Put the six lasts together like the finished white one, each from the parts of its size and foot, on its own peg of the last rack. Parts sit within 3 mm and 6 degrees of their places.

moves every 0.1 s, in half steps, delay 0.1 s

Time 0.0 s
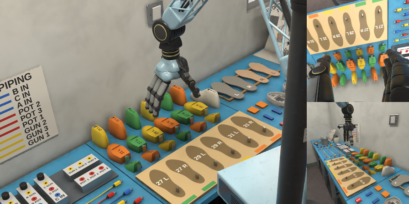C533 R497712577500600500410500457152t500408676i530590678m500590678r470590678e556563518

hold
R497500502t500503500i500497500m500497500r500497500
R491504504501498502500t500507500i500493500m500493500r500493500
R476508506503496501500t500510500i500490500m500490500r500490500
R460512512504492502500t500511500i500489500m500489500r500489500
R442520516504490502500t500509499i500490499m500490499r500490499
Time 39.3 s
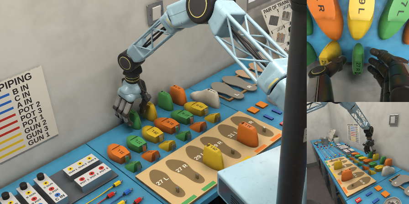C533 R453758631491599510424500435064t500455676i530542678m500542678r470543678e529621563

hold
hold
R500500500t500504500i500496500m500496500r500496500
Rt500507500i500493500m500493500r500493500
Rt500510500i500490500m500490500r500489500
Rt500512500i500489500m500489500r500488500
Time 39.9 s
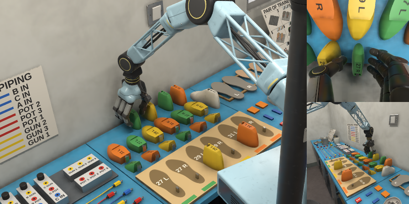C533 R453759631491599511424500435059t500457676i530540678m500540678r470540678e529621563

Rt500512500i500488500m500488500r500488500
Rt500512500i500488500m500488500r500489500
Rt500505500i500495500m500495500r500494500
Rt500501500i500495500m500499500r500495500
Rt500508497i500497499m500495498r500495498
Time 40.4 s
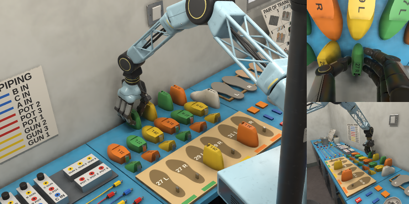C533 R453759631491599511424500435032t500471676i530524678m500526679r470526679e529621563

Rt500517494i500493498m500490497r500491497
Rt500524490i500491496m500487495r500488495
Rt500522492m500487496
Rt500522492i500492497m500485496r500487496
hold
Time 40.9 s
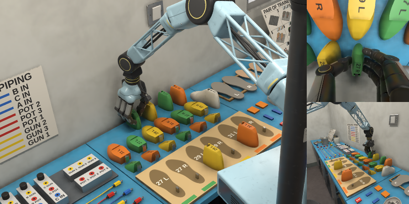C533 R453759631491599511424500435029t500473675i530520677m500526678r470524678e529621563

hold
Rm500485495
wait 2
R500492500
R500482500
R501468497
R501454497
R502438496
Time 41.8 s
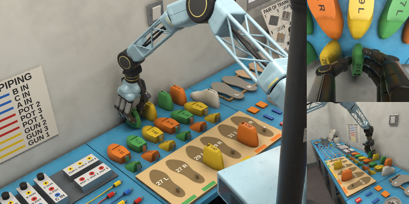C533 R453756631491599511424500435029t500473675i530520677m500526678r470524678e529619562

R506430491500498500500
R520432468
R534444442
R544468421498498501500
R548490412
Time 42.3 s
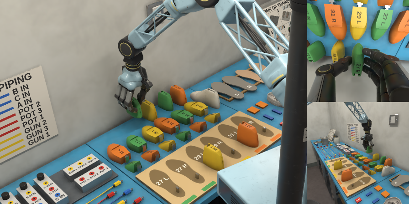C533 R457740624491599511424500435029t500473675i530520677m500526678r470524678e535604556

R549500411
R548500412
R549500411497498499500
R549500411
R547498410
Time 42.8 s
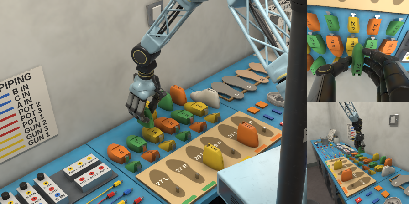C533 R469739600490599511425499433029t500473675i530520677m500526678r470524678e541587545

R546498408
R547500407498498501500
R551500410
R555500412
R557504411499498498500
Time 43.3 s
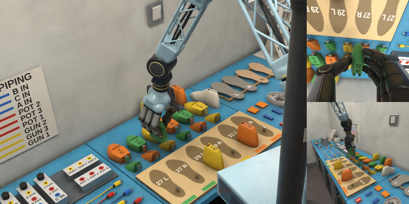C533 R482739576488599510426498433029t500473675i530520677m500526678r470524678e545575533

R560504413
R564504418497498499500
R565504420
R563506424
R556512432499498498500
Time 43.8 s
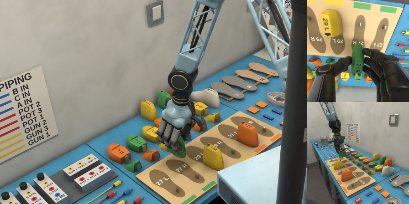C533 R498740553488599509427498432029t500473675i530520677m500526678r470524678e547567520

R548520445
R534530461
R520534473
R512528485
R509518492
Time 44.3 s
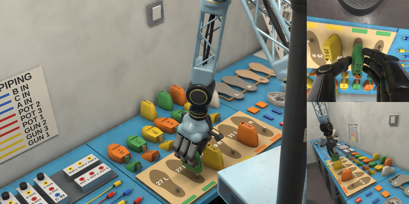C533 R509746540488599509428498431029t500474675i530520677m500526678r470524678e541566515

R505508497
hold
hold
hold
R500500500498498501500
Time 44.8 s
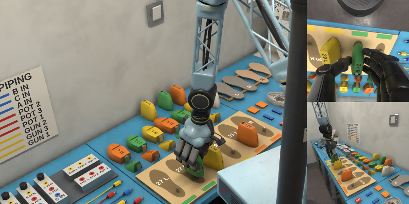C533 R511749538489599509428498431029t500474675i530520677m500526678r470524678e537568515

R500502500
Ri500494498m500484494r500486495
R500502500501498502500
R500506500
R502508499
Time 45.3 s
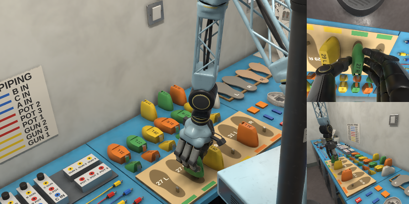C533 R511750538488599508429497430029t500473675i530520677m500526678r470524678e538568516

R500506500
R500506500
R500506500
R500506500
hold
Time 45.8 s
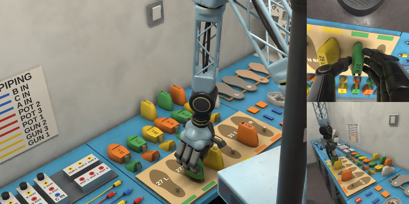C533 R511752538488599508429497430029t500473675i530520677m500526678r470524678e535570517

hold
hold
R501506502
R501512502
R500516500
R502514499
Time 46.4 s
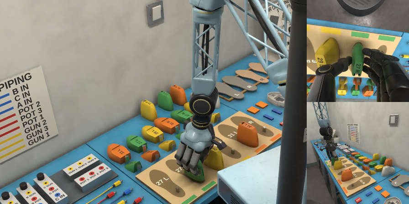C533 R511754538488599508429497430029t500473675i530520677m500526678r470524678e533571518

R502512499
R502512499
R502508499
hold
hold
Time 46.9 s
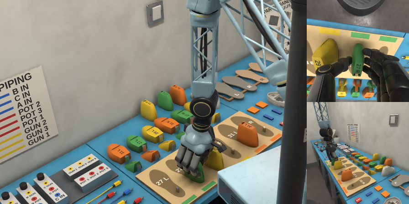C533 R511756538487599509429497430029t500474675i530520676m500526678r470524678e530573518

Rt500511497i500497500m500492498r500493498
R502504499t500500501i500499500m500499500r500499500
Rt500499500i500501500m500501500r500501500
R502502499
Rt500499500i500501500m500501500r500501500
Ri500502500m500501500r500501500
Rt500495500i500506500m500505500r500505500
Rt500490500i500514501m500510500r500511500
R500500500t500485500i500516501m500511500r500512500
Rt500486500i500516501m500511500r500512500
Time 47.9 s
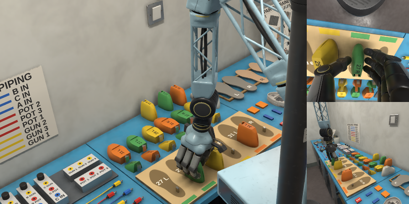C533 R511756538488599508429497430041t500468676i530526677m500532678r470530678e530573518

Rt500492500
R500492500
R500484500
R501468502
R499454503500502500500
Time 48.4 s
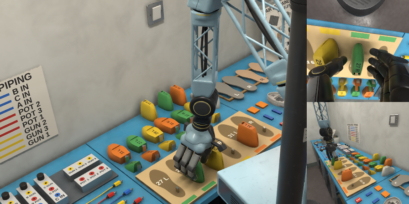C533 R511755538488599508429497430063t500456676i530542678m500542678r470542678e531572517

R499440513
R492432524e589460490
R484446549
R474470570499502498500
R468490587
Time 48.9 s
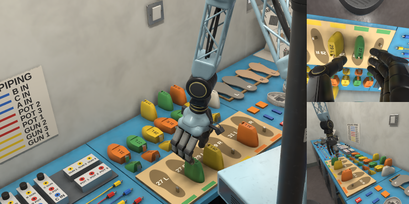C533 R509740544488599509428498430063t500456676i530542678m500543678r470542678e550563515

R466498591500502500500e508524549
R466500591500502500500
R463500591
R466500591500502500500
R468500587503502501500
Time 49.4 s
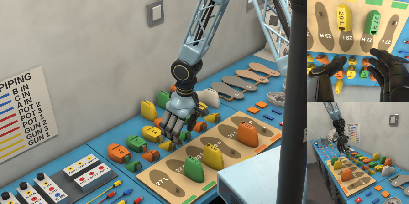C533 R500738568489599508427498432063t500456676i530542678m500543678r470542678e553569528

R468502590503502501500
R466504591
R467502593500502500500
R467498588503502501500
R467498588503502501500e483536533
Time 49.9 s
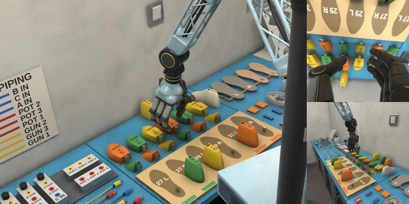C533 R491739592490599509426498433063t500456676i530542678m500543678r470542678e553579541

R468500590
R466500591502502499500
R467500588
R467500588503502501500
R468500590503502501500
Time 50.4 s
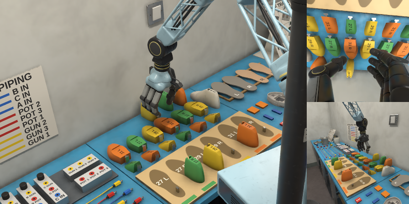C533 R483739616491599509425499434063t500456676i530542678m500543678r470542678e549590551

R467502588503502501500
R466506584503502501500
R470516567
R474528548502502499500
R481530529
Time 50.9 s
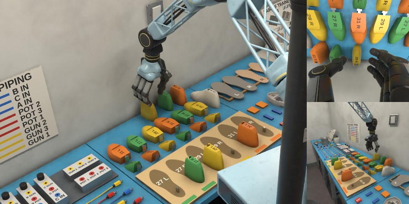C533 R474740639491599510424500435063t500456676i530542678m500543678r470542678e545606561

R486524516
R494512506
R498504501
hold
hold
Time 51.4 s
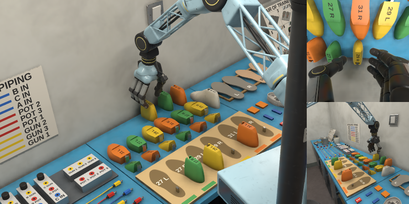C533 R471745643492599510423500436063t500456676i530542678m500543678r470542678e541613564

R500504500
R501510502
R498520501
R498528501
R497536502
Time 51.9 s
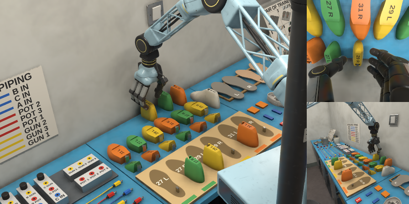C533 R471748643491599511423500436063t500456676i530542678m500543678r470542678e541614565

R495540503
R495538503
R497532502
R499524503
R501514502
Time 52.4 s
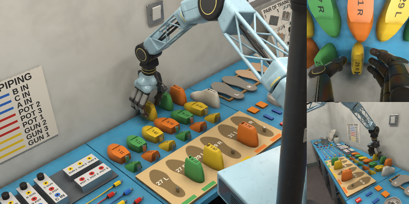C533 R470758644491599511423500436063t500456676i530542678m500543678r470542678e538621567

R500506500
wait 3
Rt500503500i500497500m500496500r500496500
Rt500507500i500493500m500493500r500493500
Rt500510500i500490500m500490500r500489500
Rt500512500i500488500m500489500r500488500
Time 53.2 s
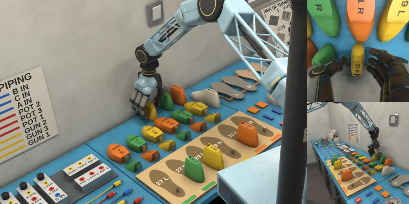C533 R470759644491599511423500436059t500458676i530540678m500540678r470539679e538622568

Rt500512500i500488500m500488500r500488500
Rt500512500i500489500m500488500r500494500
Rt500505500i500495500m500495500r500494500
Rt500499500i500495500m500500499r500500499
Rt500508497i500498499m500494498r500493498
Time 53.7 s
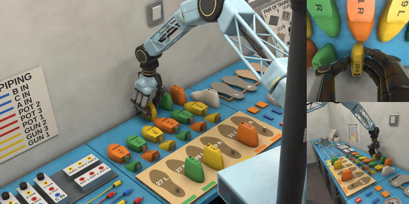C533 R470759644491599511423500436034t500470676i530524678m500528679r470527679e538622568

R500502500t500517494i500494498m500490497r500490497
Rt500525491i500491497m500486496r500486496
Rt500523491
Ri500491497m500486496
Rt500522492r500486496
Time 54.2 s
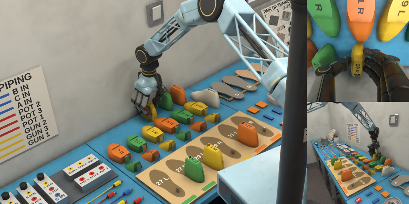C533 R470759644491599511424500436032t500472675i530522677m500527678r470526678e538622568

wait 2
R500492500
R502482499
R502466499
R502452496
R502436496
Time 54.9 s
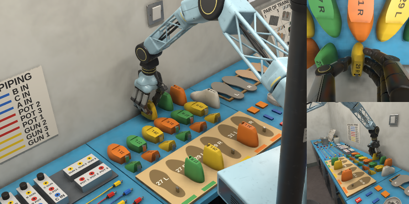C533 R470756644491599511423500436032t500472675i530522677m500527678r470526678e539620567

R507430493
R527434475500498500500
R549448454
R566470440
R573490433498500501500
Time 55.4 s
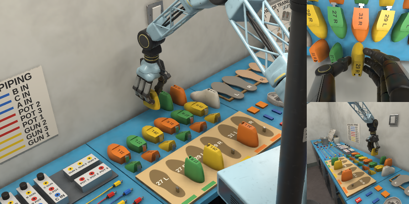C533 R475740639491599511424501435032t500472675i530522677m500527678r470526678e545605561

R578502433
R576500434
R576498434497498499500
R576498434
R577496436
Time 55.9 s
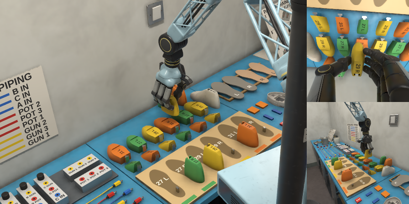C533 R495739621490599511424500434032t500472675i530522677m500527678r470526678e557589552

R577496436
R576498434
R578500433500498500500
R575502432
R574502430
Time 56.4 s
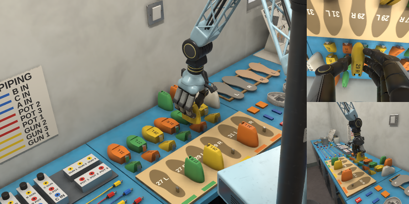C533 R516739603490599511425500434032t500472675i530522677m500527678r470526678e568577543

R573504429497500499500
R571506425
R569506422
R563506424499498498500
R555512431
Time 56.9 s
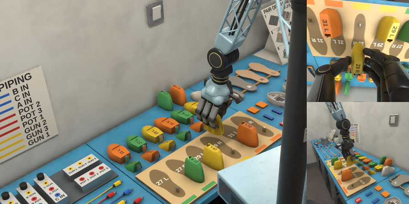C533 R535740583489599511425499434032t500472675i530522677m500527678r470526678e576569534

R547520441
R535528458
R523532473
R514528484
R508520490
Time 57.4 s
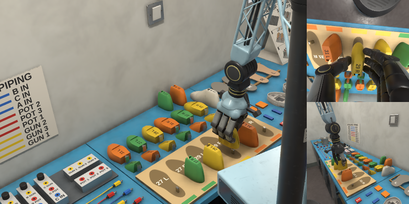C533 R546746569490599511426499433032t500472675i530522677m500527678r470526678e575568533

R504508495
hold
hold
R501500502498498501500
R502500503
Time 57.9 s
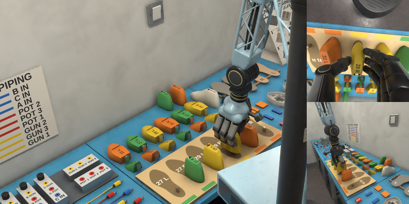C533 R547749568490599510426499433032t500472675i530522677m500527678r470526678e573570534

R502500503
R498500501
R498504501
R501506502
R501506502
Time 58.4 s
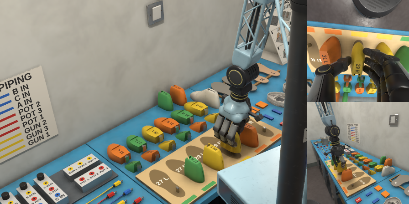C533 R547750569489599509426499432032t500472675i530522677m500527678r470526678e575570536

R500506500
R502506499
R502506499
R501504502
R501500502500500500500
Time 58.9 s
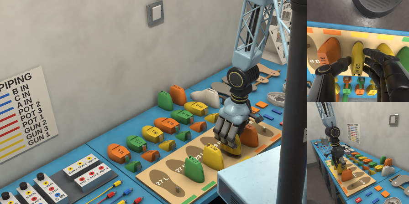C533 R547752569489599509426498432032t500472675i530522677m500527678r470526678e574572538

hold
hold
R500504500
R500510500
R498514501
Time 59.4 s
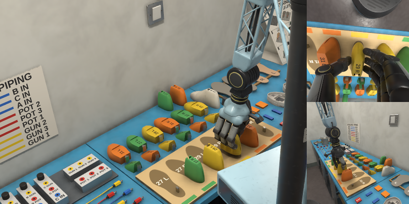C533 R547752569489599509426498432032t500472675i530522677m500527678r470526678e574572538

R498514501
R501512502
R501510502
R501506502
hold
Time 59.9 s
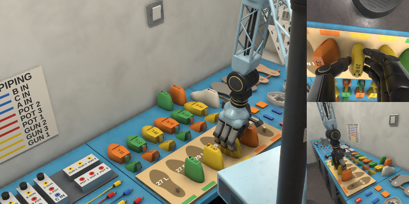C533 R547756569489599509427498432032t500472675i530522677m500527678r470526678e571575541

hold
Rt500511497i500496499m500492498r500493498
R499502503t500499500i500499500m500499500r500499500
R499500503i500501500m500501500r500501500
Rt500499500
R501500502i500501500m500501500r500501500
Rt500499500i500501500m500501500r500501500
Rt500495500i500505500m500505500r500505500
Rt500490500i500513500m500509499r500510499
Ri500515500r500509499
